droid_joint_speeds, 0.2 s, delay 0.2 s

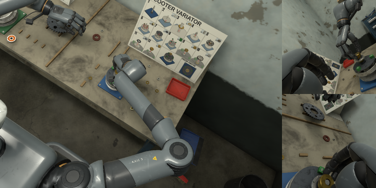R joints 76 64 -85 114 70 -38 26, 575 -58 133, 0 1 -100, 65 76 1, 24, tips 16 25 123, 25 67 125, 6 66 124, -14 42 57. L joints 38 69 -33 93 137 -53 -67, 599 190 185, 16 -51 -84, -25 81 -54, 31, tips 17 -23 123, 26 -70 124, 6 -71 125, -15 -71 121. Torso joints 664. Base. Camera 103 -277 1106, 41 7 -91, 52 -84 17

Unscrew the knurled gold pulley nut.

[-0.16, -0.25, 0.46, -0.57, 1.27, -0.60, -2.11, 0.90, 0.000, 0.000, 0.000, 0.000, 0.000, 0.000, 0.000, 0.000, 0.000, 0.000, 0.000, 0.000, 0.00, 0.00, 0.00, 0.00, 0.00, 0.00, 0.00, 0.68, 0.000, 0.000, 0.000, 0.000, 0.000, 0.000, 0.000, 0.000, 0.000, 0.000, 0.000, 0.000, 0.000, 0.000, 0.000, 0.00]
